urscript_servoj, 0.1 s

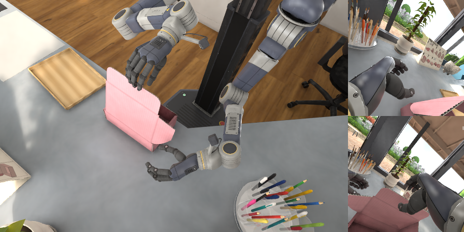R joints 15 63 -66 115 2 -94 58, 526 -5 1058, 55 6 -83, 83 9 55, 48, tips 15 15 124, 21 78 125, 4 78 125, -13 79 121, -27 81 109. L joints -4 28 29 75 55 -70 6, 620 141 893, 17 -92 -34, -98 -18 1, 57, tips 15 -11 124, 21 -82 125, 4 -83 126, -12 -82 121, -28 -84 109. Torso joints 531. Base. Camera 807 282 1554, -45 -26 -86, -65 75 11
servoj([0.2620, 1.0917, -1.1476, 2.0008, 0.0372, -1.6344, 1.0061]) # right
rq_move(126) # right
set_thumb([0.015, 0.015, 0.124]) # right
set_index([0.021, 0.078, 0.125]) # right
set_middle([0.004, 0.078, 0.125]) # right
set_ring([-0.013, 0.079, 0.121]) # right
set_little([-0.027, 0.081, 0.109]) # right
servoj([-0.0708, 0.4966, 0.5066, 1.3126, 0.9594, -1.2177, 0.0971]) # left
rq_move(104) # left
set_thumb([0.015, -0.011, 0.124]) # left
set_index([0.021, -0.082, 0.125]) # left
set_middle([0.004, -0.083, 0.126]) # left
set_ring([-0.012, -0.082, 0.121]) # left
set_little([-0.028, -0.084, 0.109]) # left
set_torso([0.531])
set_base([0.000, 0.000, 0.0000])

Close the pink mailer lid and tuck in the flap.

servoj([0.2679, 1.0755, -1.1662, 1.9949, 0.0129, -1.6132, 1.0135]) # right
set_ring([-0.013, 0.078, 0.121]) # right
rq_move(105) # left
set_thumb([0.014, -0.011, 0.124]) # left
